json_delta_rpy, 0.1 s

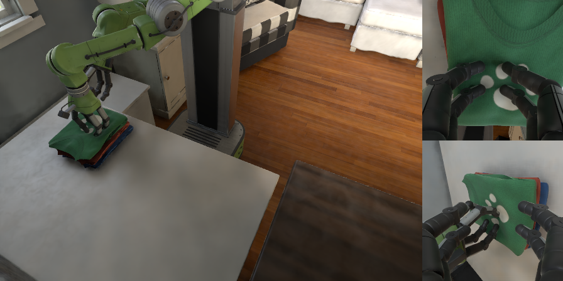R 493 -148 893, 71 4 -71, -70 -3 -71, 66, tips 18 -41 147, 18 42 147, -18 41 147, -18 -41 147. L 570 -87 828, 5 1 -100, 5 -100 -1, 21, tips 18 19 146, 18 -18 146, -18 -17 146, -18 18 146. Base. Camera 941 541 1490, -57 -29 -76, -45 89 0

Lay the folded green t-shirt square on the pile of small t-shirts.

{"right": {"position": {"x": -0.3, "y": 0.1, "z": 0.2}}, "left": {"position": {"x": 0.4, "y": -0.4, "z": -0.7}, "grip": 0.19, "middle": {"middle_x": 0.0, "middle_y": -1.0, "middle_z": 0.1}}}
